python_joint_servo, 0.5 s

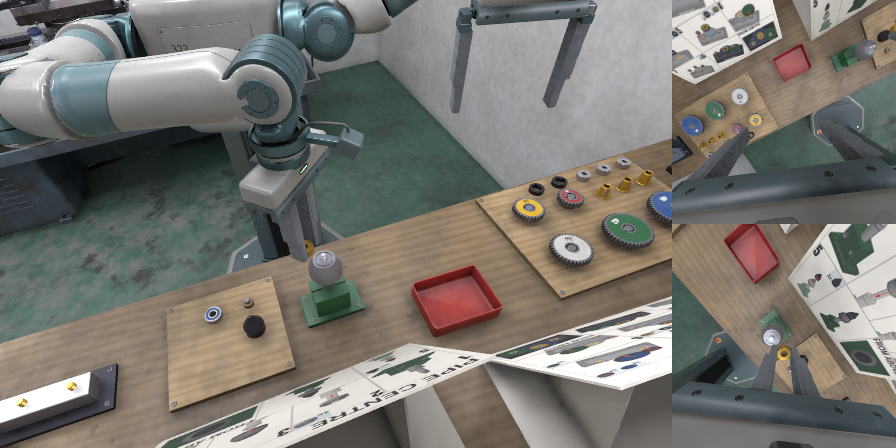R joints 103 -11 -86 72 -79 95 -160, 544 212 204, 0 0 -100, 90 -44 0, 23. L joints 13 117 5 114 122 -96 23, 377 517 326, 0 0 -100, 0 -100 0, 128. Torso joints 680. Base. Camera 917 305 644, -68 -8 -73, -2 100 -8
right.servo_j([1.790, -0.200, -1.500, 1.249, -1.380, 1.657, -2.797])
right.gripper.move(0.023)
left.servo_j([0.228, 2.045, 0.093, 1.981, 2.131, -1.673, 0.407])
left.gripper.move(0.128)
torso.move(0.680)
base.move(0.000, 0.000, 0.000)

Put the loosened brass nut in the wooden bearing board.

right.servo_j([1.670, -0.071, -1.606, 1.258, -1.467, 1.557, -2.502])
right.gripper.move(0.000)
left.servo_j([0.231, 2.044, 0.091, 1.981, 2.130, -1.674, 0.406])
